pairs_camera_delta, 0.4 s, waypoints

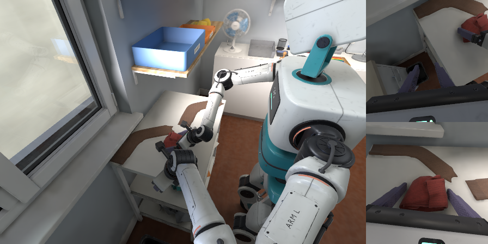R -57 113 1003, -59 23 77, 56 -56 60, 128. L -82 237 709, -31 50 81, 63 -53 57, 50. Base. Camera 1545, -2 -75 -66

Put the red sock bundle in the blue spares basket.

R: position x=+0 y=+0 z=+0 grip=-23 | L: position x=+0 y=+0 z=+0 | base forward=+0 left=+0 turn_left=+0.0
